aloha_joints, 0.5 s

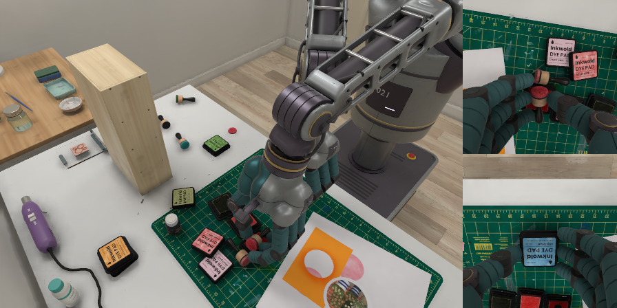R joints -9 64 15 68 -39 61 -51, 806 49 64, 0 -1 -100, 0 100 -1, 63, tips 0 -48 232, 37 43 235, 0 44 235, -37 42 235. L joints -9 76 -12 34 -9 60 106, 1013 99 75, 22 -2 -98, 13 -99 5, 25, tips 0 27 231, 37 -23 234, 0 -27 235, -37 -23 234. Torso joints 18. Camera 1272 312 707, -46 -52 -72, -75 67 -1
[-0.158, 1.318, -0.212, 0.588, -0.162, 1.054, 1.855, 0.13, 0.000, 0.027, 0.231, 0.037, -0.023, 0.234, 0.000, -0.027, 0.235, -0.037, -0.023, 0.234, -0.155, 1.113, 0.262, 1.195, -0.673, 1.069, -0.892, 0.31, 0.000, -0.048, 0.232, 0.037, 0.043, 0.235, 0.000, 0.044, 0.235, -0.037, 0.042, 0.235, 0.018]

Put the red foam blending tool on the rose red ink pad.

[-0.158, 1.318, -0.213, 0.586, -0.163, 1.056, 1.855, 0.05, 0.000, 0.024, 0.230, 0.037, -0.022, 0.234, 0.000, -0.023, 0.234, -0.037, -0.023, 0.233, -0.147, 1.114, 0.260, 1.215, -0.679, 1.034, -0.887, 0.24, 0.000, -0.044, 0.231, 0.037, 0.042, 0.235, 0.000, 0.041, 0.234, -0.037, 0.041, 0.235, 0.018]
